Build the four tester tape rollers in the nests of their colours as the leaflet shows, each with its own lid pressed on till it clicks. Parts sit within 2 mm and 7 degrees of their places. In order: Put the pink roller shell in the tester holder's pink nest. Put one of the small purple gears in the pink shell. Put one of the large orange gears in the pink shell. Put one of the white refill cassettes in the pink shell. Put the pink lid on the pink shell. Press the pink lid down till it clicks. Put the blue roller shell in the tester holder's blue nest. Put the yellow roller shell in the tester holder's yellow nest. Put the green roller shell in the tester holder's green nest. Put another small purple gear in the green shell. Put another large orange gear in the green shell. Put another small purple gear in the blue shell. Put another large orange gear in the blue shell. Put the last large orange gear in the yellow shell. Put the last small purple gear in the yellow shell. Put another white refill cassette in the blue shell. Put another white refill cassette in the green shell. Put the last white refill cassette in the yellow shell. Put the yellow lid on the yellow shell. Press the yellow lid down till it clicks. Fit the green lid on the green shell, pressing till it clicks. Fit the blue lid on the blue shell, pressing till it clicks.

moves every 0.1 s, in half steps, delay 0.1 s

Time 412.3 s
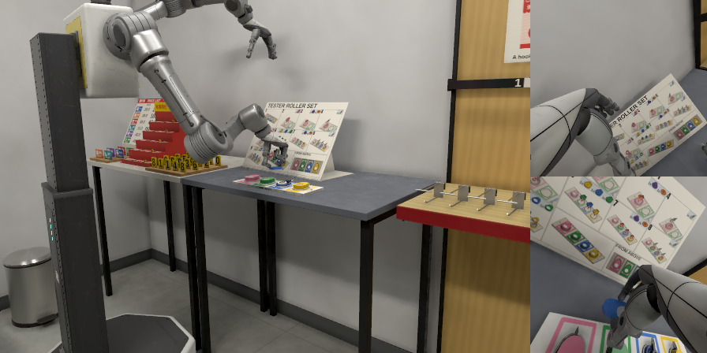C511 R506574661497600505588500548021t515523623i517573624m507549568r489547560e452538565 L495464704500600500419500441104t509510633i525388635m507387635r489387631e398405732

R514498468499542498500t501514496e482512516
R508498467499544498500t501514496
R506498464499546498500t501514496
R505498462500546500500t501514496
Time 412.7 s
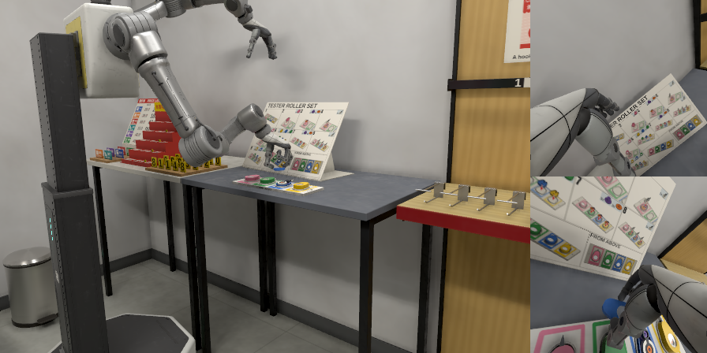C511 R509574655499600505598500520021t515523622i517573624m507549568r489547560e447540568 L495464704500600500419500441104t509510633i525388635m507387635r489387631e398405732

R505498462499546498500t501514497
R503498463499546498500
R505498462499548498500
R505498462499548498500e490506527
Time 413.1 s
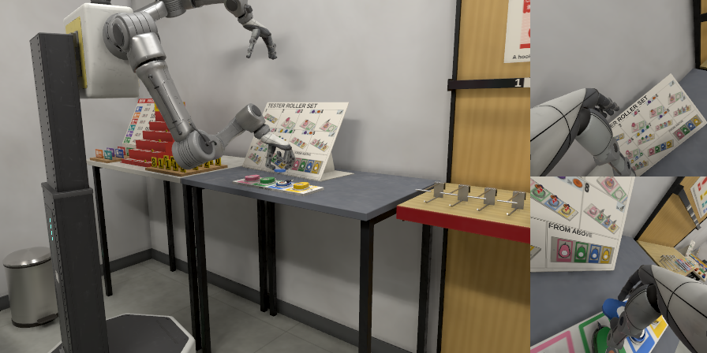C511 R510574647501600506599500487021t515523623i517573624m507549568r489547560e441544572 L495464704500600500419500441104t509510633i525388635m507387635r489387631e398405732

R505496462499546498500
R505496462499546498500
R503498463499546498500
R504498465497546500500
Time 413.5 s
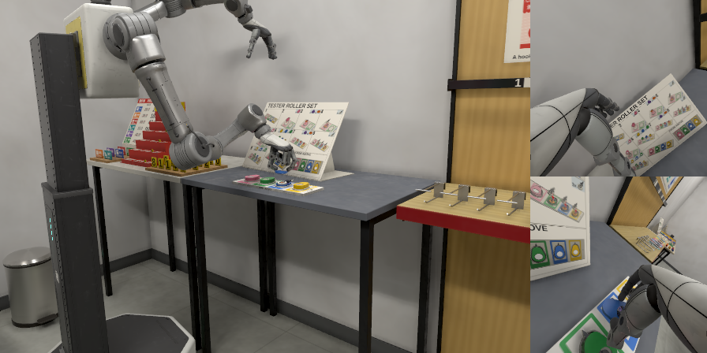C511 R512574639503600506590500455021t515523623i517573624m507549568r489547560e438545576 L495464704500600500419500441104t509510633i525388635m507387635r489387631e398405732

R504502468497542500500
R505506472499534498500
R502514482500524500500
R499518488500514500500e503498508
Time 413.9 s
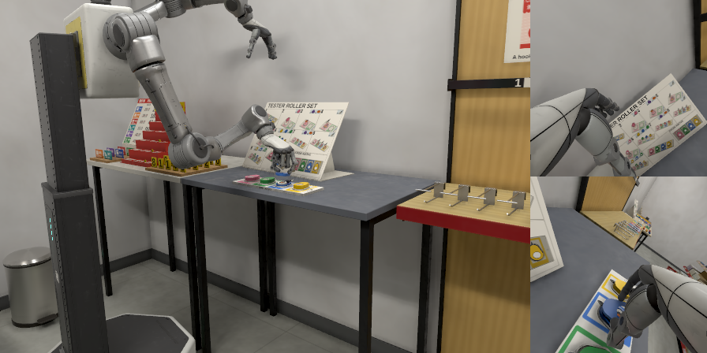C511 R513575632505600504574499433021t515523623i517573624m507549568r489547560e436546582 L495464704500600500419500441104t509510633i525388635m507387635r489387631e398405732

R498518494
R498514497497502500500
hold
R498500501500500500500
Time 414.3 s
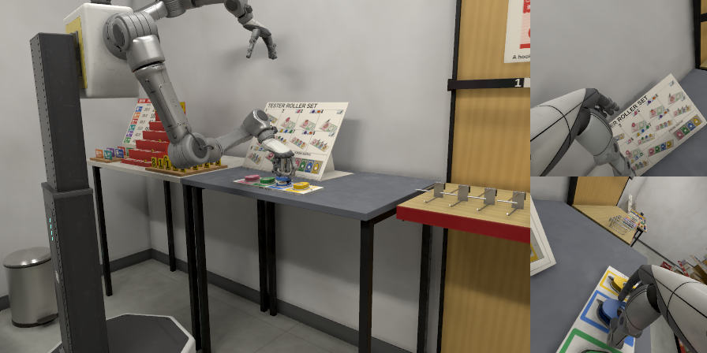C511 R514579631505600503571499430021t515523623i517573624m507549568r489547560e435546582 L495464704500600500419500441104t509510633i525388635m507387635r489387631e398405732

hold
hold
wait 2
R497498500502504499500
R499500498502508496500
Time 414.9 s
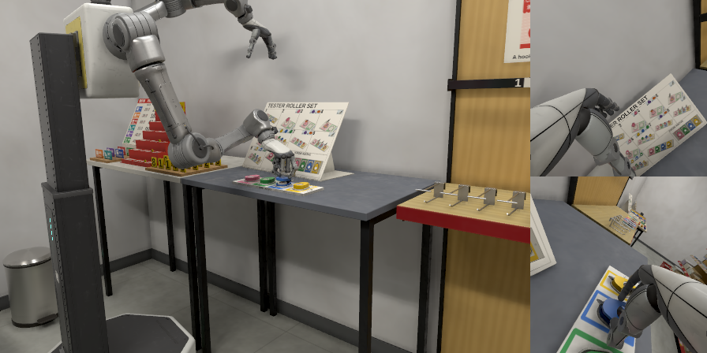C511 R514579631505600504571499430021t515523623i517573624m507549568r489547560e435546582 L495464704500600500419500441104t509510633i525388635m507387635r489387631e398405732

R498500497504510495500
R498500497504510495500
R498500497502508496500
R499500498500506497500
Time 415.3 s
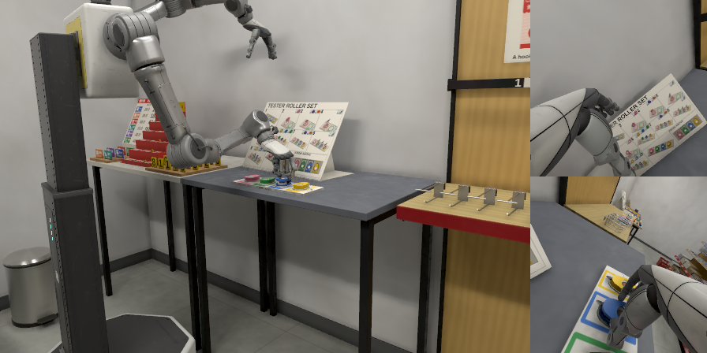C511 R514579631508599506566499425021t515523623i517573624m507549568r489547560e434546583 L495464704500600500419500441104t509510633i525388635m507387635r489387631e398405732

hold
hold
hold
R497498500499500498500
R499500498
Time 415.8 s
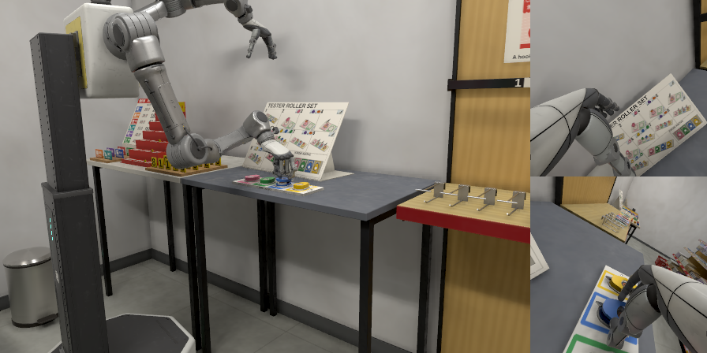C511 R514580631509599506565498424021t515523623i517573624m507549568r489547560e434546584 L495464704500600500419500441104t509510633i525388635m507387635r489387631e398405732

R499502498499500498500
R497502500
R497502500499498498500
R497500500500496500500
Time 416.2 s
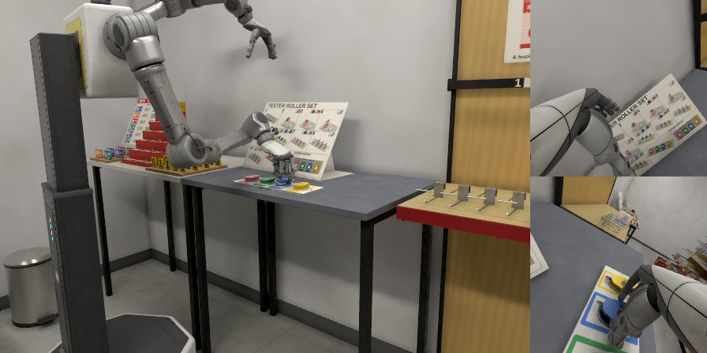C511 R514580631510599505565497424021t515523623i517573624m507549568r489547560e434546583 L495464704500600500419500441104t509510633i525388635m507387635r489387631e398405732

R497498500500494500500
R497496500500492500500
R497498500500490500500
R497498500500490500500
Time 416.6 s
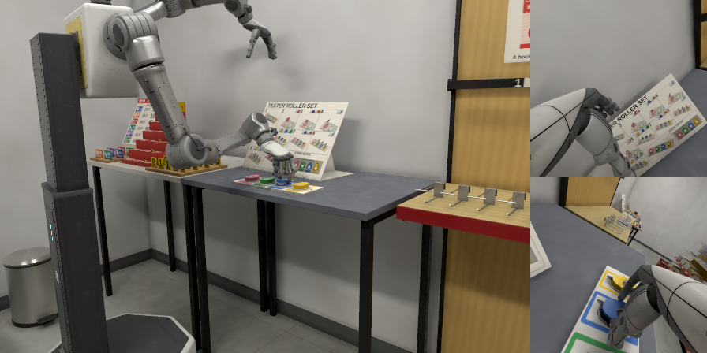C511 R514580631510599505568497426021t515523623i517573624m507549568r489547560e433547582 L495464704500600500419500441104t509510633i525388635m507387635r489387631e398405732

R497498502502490499500
R497498502502490499500
R497498500500494500500
hold
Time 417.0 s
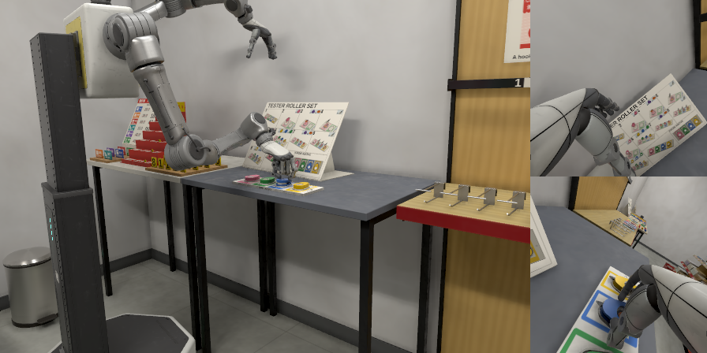C511 R514580631510599506573497431021t515523623i517573624m507549568r489547560e433547580 L495464704500600500419500441104t509510633i525388635m507387635r489387631e398405732

hold
hold
hold
R497498500503502498500
R497498500505504496500
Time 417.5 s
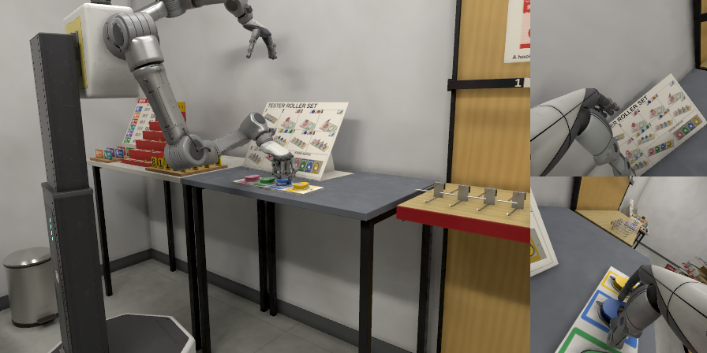C511 R514580631510599506573497432021t515523623i517573624m507549568r489547560e433547579 L495464704500600500419500441104t509510633i525388635m507387635r489387631e398405732

R496500498504506495500
R496500498504504495500
R497500500505504496500
R497500500503502498500
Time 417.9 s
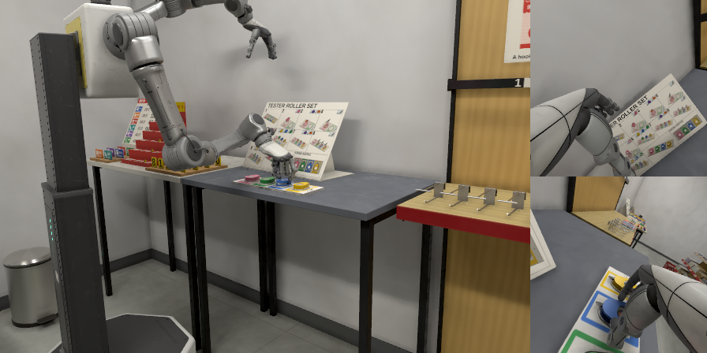C511 R514581631513599509571497429021t515523623i517573624m507549568r489547560e432547579 L495464704500600500419500441104t509510633i525388635m507387635r489387631e398405732

hold
hold
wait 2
R497500500501502502500
R497502500
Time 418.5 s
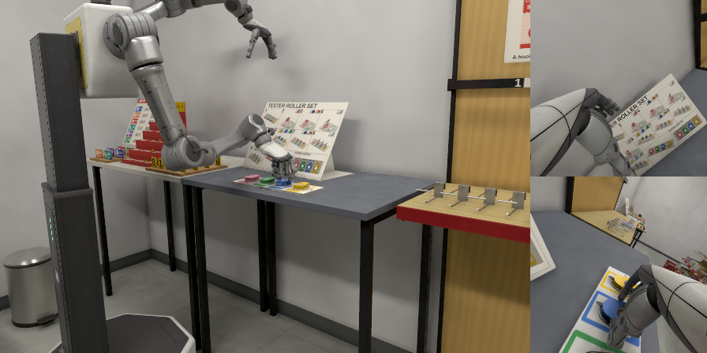C511 R514581631514599510570497429021t515523623i517573624m507549568r489547560e431548579 L495464704500600500419500441104t509510633i525388635m507387635r489387631e398405732

R497502500
R497502500
R497502500
hold
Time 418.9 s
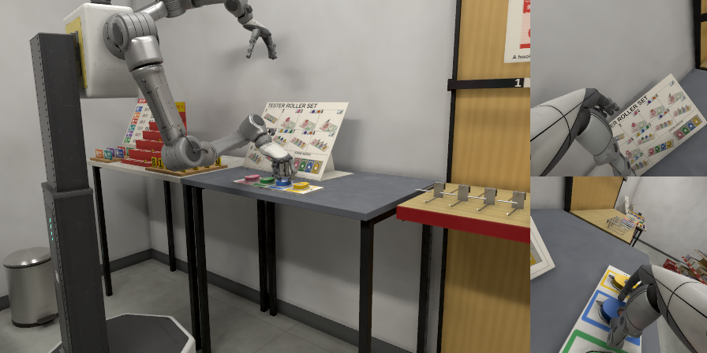C511 R514582631513599510570498428021t515523623i517573624m507549568r489547560e431548579 L495464704500600500419500441104t509510633i525388635m507387635r489387631e398405732

hold
hold
R499500498
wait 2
R497502500
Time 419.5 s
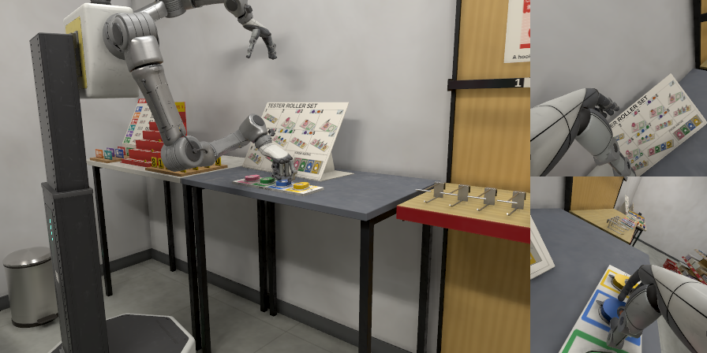C511 R514582631513599510570498428021t515523623i517573624m507549568r489547560e431548579 L495464704500600500419500441104t509510633i525388635m507387635r489387631e398405732

hold
R497504500
R497506500
R497508500e509498499
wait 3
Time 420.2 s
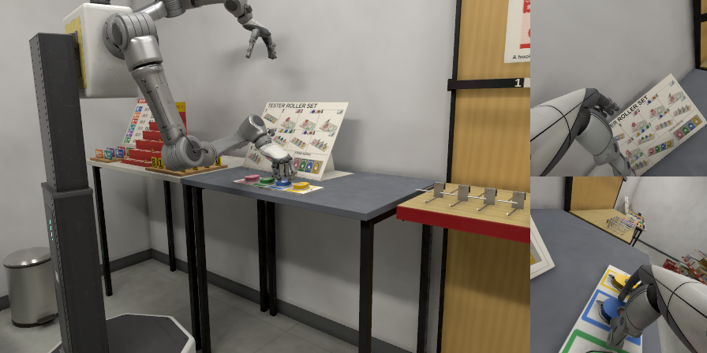C511 R514582631513599510570498428021t515523622i517573624m507549568r489547560e431547578 L494464704500600500419500441104t509510633i525388635m507387635r489387631e398405732

hold
R499504498
R499500498
R497496500
R497494500
R497492500
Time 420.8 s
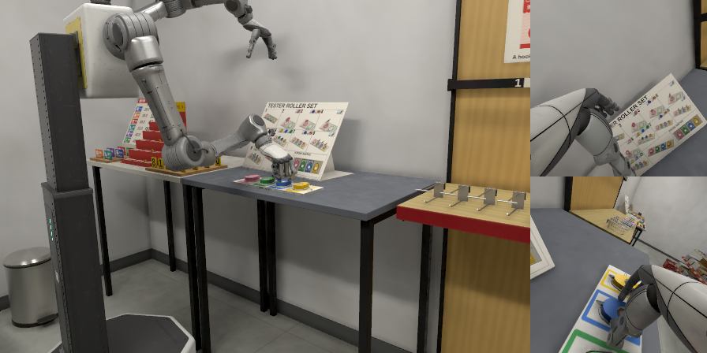C511 R514582631513599510570498428021t515523623i517573624m507549568r489547560e431547578 L495464704500600500419500441104t509510633i525388635m507387635r489387631e398405732

hold
hold
hold
hold
R500500500500498500500
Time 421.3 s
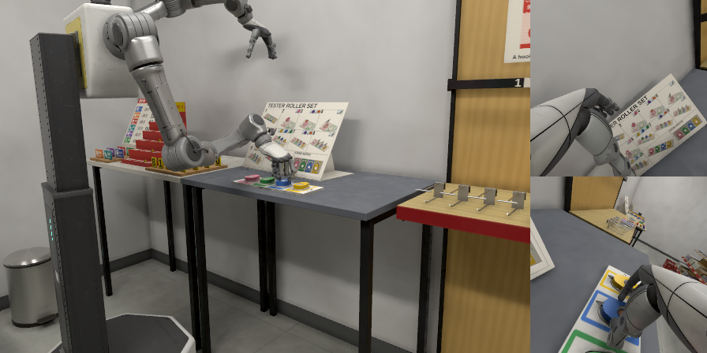C511 R513581631513599510570498428021t515523623i517573624m507549568r489547560e431547578 L495464704500600500419500441104t509510633i525388635m507387635r489387631e398405732

R499500498500496500500
R499500498
R499500498
R499502498
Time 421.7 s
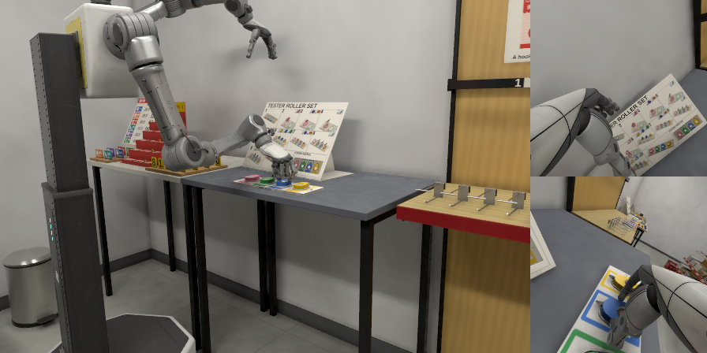C511 R514582630512599510571498430021t515523623i517573624m507549568r489547560e431547578 L495464704500600500419500441104t509510633i525388635m507387635r489387631e398405732

R497504500
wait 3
R499500498t501507499i501493498
Rt500501500i500500501
Rt500499500i500501500
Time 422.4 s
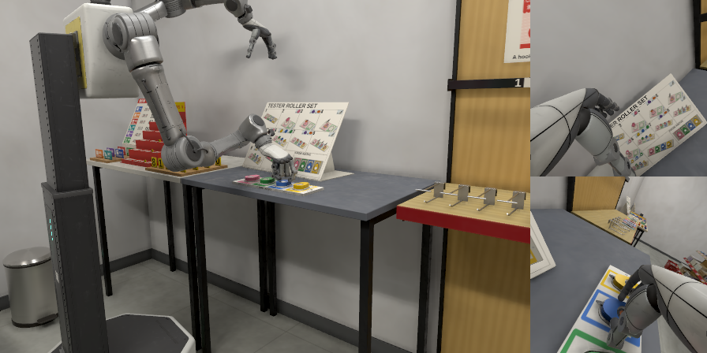C511 R514582630513599511571498430021t515523623i517573624m507549568r489547560e431547578 L495464704500600500419500441104t509510633i525388635m507387635r489387631e398405732

R497498500
R497496500t500498500i500502500
R497492500i500502500
R497484500t499495501i499506500m500499502r500499502
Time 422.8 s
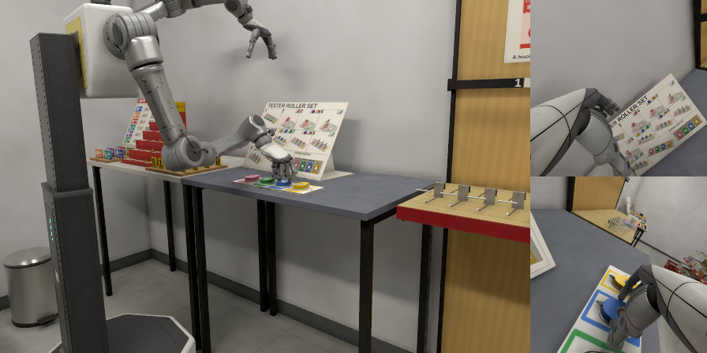C511 R514582630512599510571498430023t515522623i517574624m507549568r489547560e431548578 L495464704500600500419500441104t509510633i525388635m507387635r489387631e398405732

R496474498t499494502i499509500m500499506r500497506
R489468491t499496502m500500506r500497507
R483466483t500499500m500500507r500498507
R478472479t500501499m500500506r500499505
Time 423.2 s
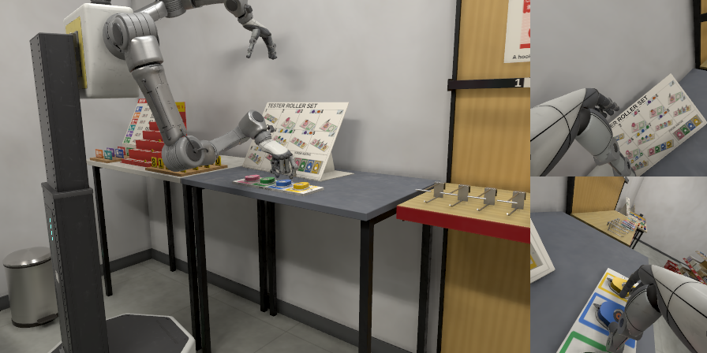C511 R513578630513599511571498430032t514516624i516583624m507548573r489544565e431548577 L495464704500600500419500441104t509510633i525388635m507387635r489387631e398405732

R480480480m500499505
R485488486r500500502
R493494493m500500502
hold
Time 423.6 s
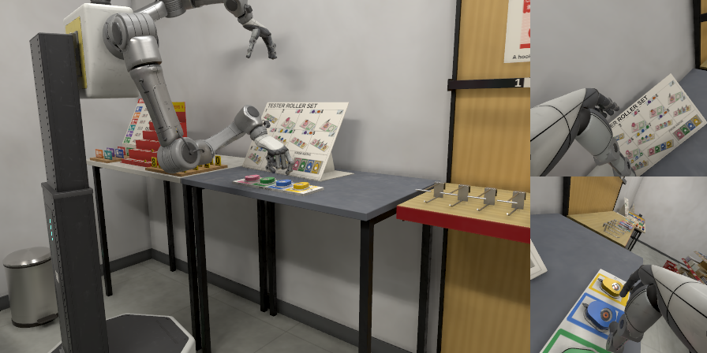C511 R510573626513599511571498430031t514518623i516584624m507547579r489543570e429548575 L495464704500600500419500441104t509510633i525388635m507387635r489387631e398405732

hold
hold
hold
R499494498498494501500
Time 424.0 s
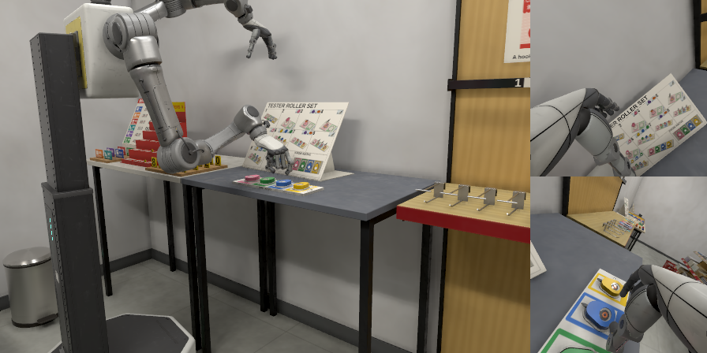C511 R509573626513599510571498430032t514517623i516584624m507547580r489543571e429548574 L495464704500600500419500441104t509510633i525388635m507387635r489387631e398405732

R501492494497484500500e515494477
R506488491494470499500
R509486486493456500500
R513484481490444500500
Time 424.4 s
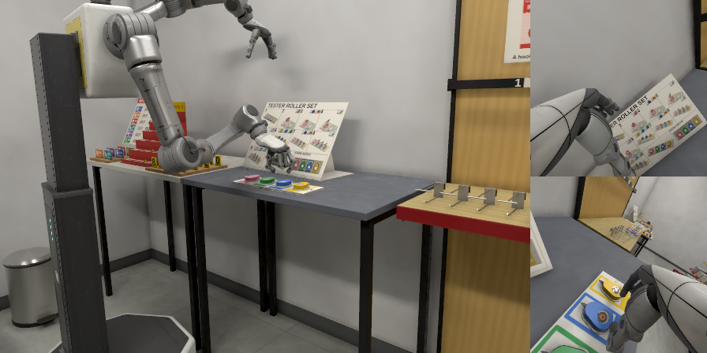C511 R510572624511599509581496441032t514517623i516584624m507547580r489543571e431547570 L495464704500600500419500441104t509510633i525388635m507387635r489387631e398405732

R515482479489434498500e532474408
R516480478488430497500e535464398
R515482477489430495500e534456397
R514484478490430493500e532448398
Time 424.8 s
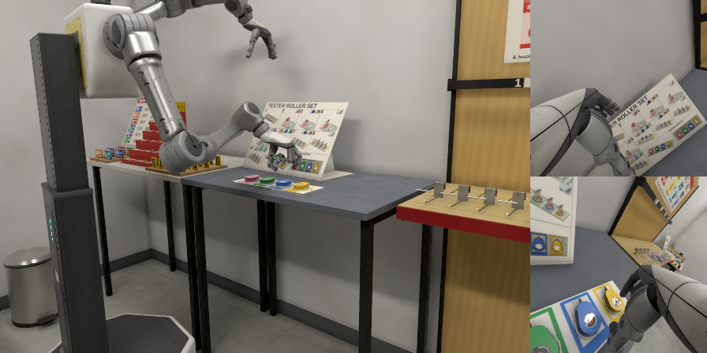C511 R514569620509599504598492484032t514517623i516584624m507547580r489543571e436543552 L495464704500600500419500441104t509510633i525388635m507387635r489387631e398405732

R514484478491430491500e532440398
R514484478493432490500e533432402
R512486476493432490500
R512488476495430489500
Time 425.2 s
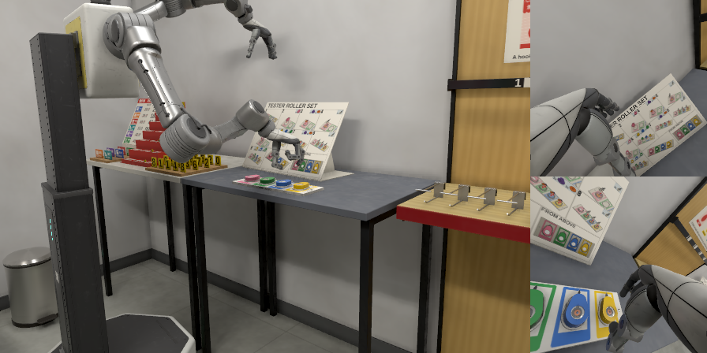C511 R517566616513599502595487527032t514517623i516584624m507547580r489543571e443531531 L495464704500600500419500441104t509510633i525388635m507387635r489387631e398405733

R512490476497432490500
R514490478500438490500
R510492480501448492500
R507494485501462494500
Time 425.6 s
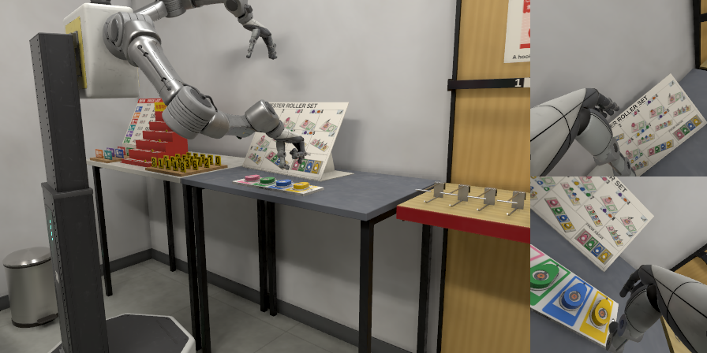C511 R521565611519598507568482571032t514517623i516584624m507547580r489543571e450513515 L495464704500600500419500441104t509510633i525388635m507387635r489387631e398405733

R503496490502476496500
R502494496502488496500
hold
hold
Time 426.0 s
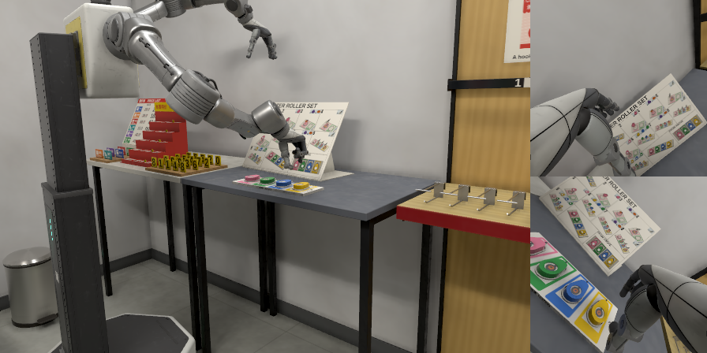C511 R522564609521597510556479580032t514517623i516584624m507547580r489543571e453503510 L495464704500600500419500441104t509510633i525388635m507387635r489387631e398405733

hold
hold
hold
hold
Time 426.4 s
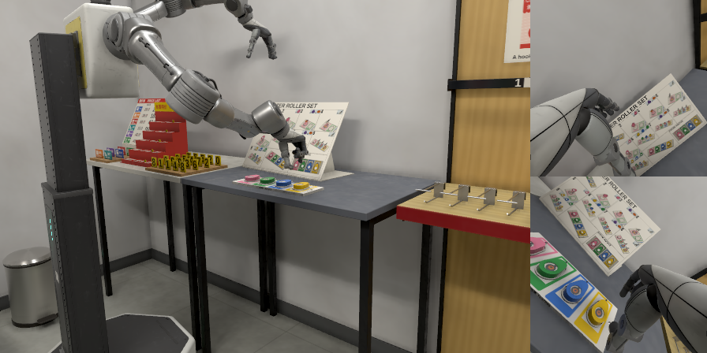C511 R522564609521597510556479580032t514517623i516584624m507547580r489543571e453503510 L495464704500600500419500441104t509510633i525388635m507387635r489387631e398405733

hold
hold
hold
hold
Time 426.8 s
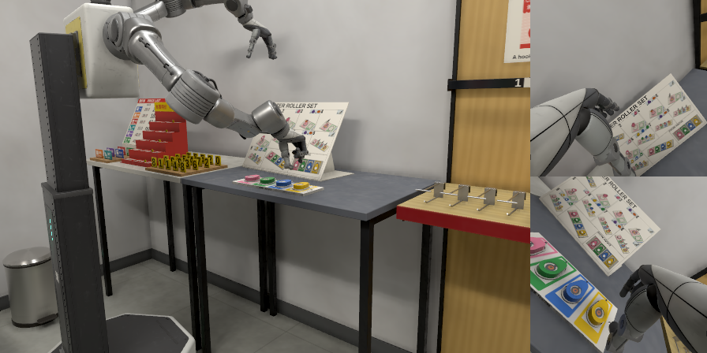C511 R522564609521597510556479580032t514517623i516584624m507547580r489543571e453503510 L495464704500600500419500441104t509510633i525388635m507387635r489387631e398405733

done
